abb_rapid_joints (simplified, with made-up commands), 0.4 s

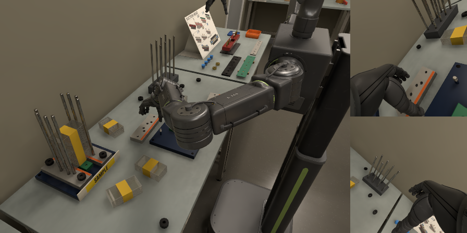R joints 6 122 18 116 109 -64 35, 435 -322 396, 0 0 -100, 100 0 0, 81, tips 13 -10 103, 18 89 104, 3 89 105, -11 90 102, -24 88 86. L joints 80 59 -96 115 50 -52 52, 520 196 83, 0 0 -100, -95 30 0, 72, tips 13 3 104, 18 -82 106, 4 -81 105, -10 -82 102, -23 -81 89. Torso joints 755. Base. Camera 103 882 691, 33 -72 -61, -91 -42 1
T_ROB_R: MoveAbsJ [6.4,121.9,18.0,116.2,109.1,-64.4,35.2], v10, fine, tool0;
T_ROB_R: g_MoveTo 80.6;
T_ROB_R: Set_thumb [12.5,-10.3,103.3];
T_ROB_R: Set_index [17.8,89.0,104.3];
T_ROB_R: Set_middle [3.3,89.5,105.3];
T_ROB_R: Set_ring [-10.6,89.9,102.2];
T_ROB_R: Set_little [-23.7,87.8,85.8];
T_ROB_L: MoveAbsJ [80.3,59.3,-96.2,114.8,50.0,-52.4,51.7], v10, fine, tool0;
T_ROB_L: g_MoveTo 72.3;
T_ROB_L: Set_thumb [13.1,3.3,104.2];
T_ROB_L: Set_index [17.7,-81.6,105.6];
T_ROB_L: Set_middle [3.6,-81.4,105.5];
T_ROB_L: Set_ring [-10.2,-81.6,102.4];
T_ROB_L: Set_little [-23.4,-81.2,89.3];
Set_torso [755.4];
Set_base [0.0,0.0,0.0];

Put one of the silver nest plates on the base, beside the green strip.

T_ROB_R: MoveAbsJ [6.4,121.8,18.0,116.2,109.0,-64.4,35.3], v10, fine, tool0;
T_ROB_L: MoveAbsJ [79.0,54.1,-94.7,110.3,44.7,-61.1,67.0], v60, fine, tool0;
T_ROB_L: g_MoveTo 72.1;
T_ROB_L: Set_thumb [13.1,3.2,104.3];
T_ROB_L: Set_index [17.6,-81.7,105.6];
T_ROB_L: Set_middle [3.6,-81.1,105.4];
T_ROB_L: Set_ring [-10.2,-81.3,102.1];
T_ROB_L: Set_little [-23.6,-82.2,88.8];
Set_base [0.0,-0.1,0.0];
